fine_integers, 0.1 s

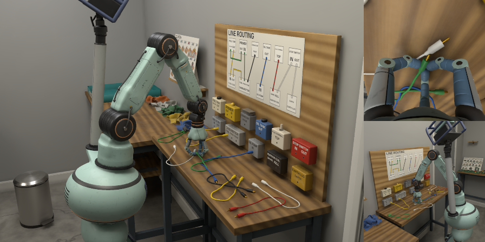R 374 112 0, 0 0 -100, 99 -15 0, 10, tips 0 -15 131, 9 8 130, -10 7 130. Base. Camera -287 -1497 714, 32 90 -29, 94 -35 -2
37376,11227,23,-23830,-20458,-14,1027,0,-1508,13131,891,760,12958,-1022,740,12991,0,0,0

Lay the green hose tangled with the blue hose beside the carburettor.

37424,11221,624,-23875,-20409,-16,0,0,-816,12748,385,205,12500,-479,254,12536,3,0,0
